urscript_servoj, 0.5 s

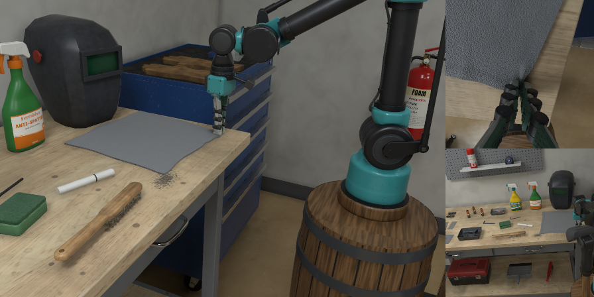R joints -13 3 122 0 90 18, 662 66 921, 0 0 -100, -8 -100 0, 4. Camera 220 1133 1370, 34 -85 -41, -92 -39 5
servoj([-0.2282, 0.0600, 2.1235, 0.0030, 1.5665, 0.3092])
rq_move(245)

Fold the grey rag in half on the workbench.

servoj([-0.2745, 0.0208, 1.9913, 0.0030, 1.5668, 0.3558])
rq_move(255)
